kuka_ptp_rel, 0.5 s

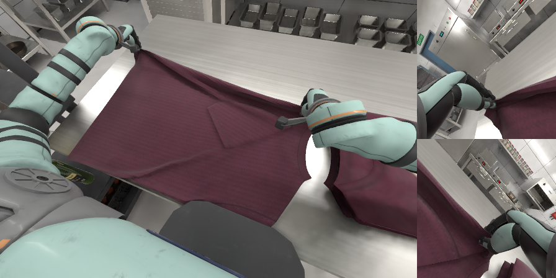R joints 72 47 -65 127 60 -115 125, 505 -81 55, 24 0 -97, 97 0 24, 0, tips 13 37 102, 17 49 105, 5 48 105. L joints 28 68 -6 88 54 -56 50, 614 526 60, 32 10 -94, -90 -28 -34, 0, tips 12 -33 106, 18 -43 106, 3 -39 106. Torso joints 179. Base. Head 22 52. Camera 167 30 454, 39 23 -89, 37 -93 -8

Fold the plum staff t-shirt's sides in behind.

R: PTP_REL {A1 0.58, A2 -0.58, A3 0.41, A4 -3.91, A5 -0.38, A6 3.88, A7 -3.56}
L: PTP_REL {A1 2.72, A2 -1.82, A3 -1.40, A4 -3.08, A5 -1.75, A6 1.49, A7 -1.54}
L: GRIP(0.4)
